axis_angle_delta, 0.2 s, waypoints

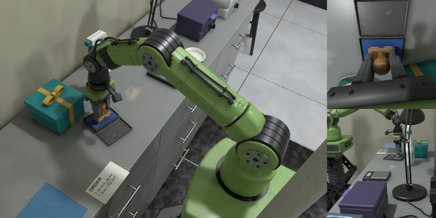R 535 -27 56, 0 0 -100, 7 100 0, 34. Camera 78 499 855, 26 -61 -75, -86 -50 11

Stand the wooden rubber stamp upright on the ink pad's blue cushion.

position: 0.0 0.0 0.1; rotation: 0.40 -0.92 0.00 0.4; gripper: 7.0
